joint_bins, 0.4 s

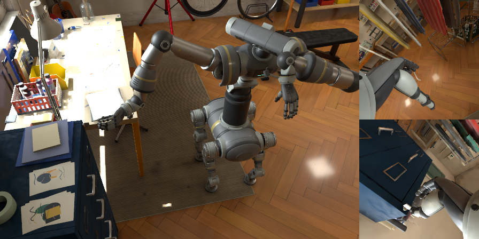R joints 26 126 -78 104 -32 -66 94, 344 -800 189, -2 -100 0, 100 -2 0, 31, tips 12 17 104, 18 61 105, 4 61 105, -10 62 102, -23 63 92. L joints 125 16 -67 120 79 -114 97, 516 -36 274, -11 0 -99, -99 0 11, 81, tips 13 10 103, 18 -89 104, 3 -89 105, -11 -90 102, -24 -88 86. Torso joints 155. Camera 1322 -651 1081, -71 15 -69, 22 98 -1

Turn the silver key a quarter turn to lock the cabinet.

128 128 128 127 128 129 129 84 129 131 128 128 126 128 128 125 128 128 125 128 128 125 128 128 128 128 128 128 128 128 255 128 128 128 128 128 128 128 128 128 128 128 128 128 128 128 128
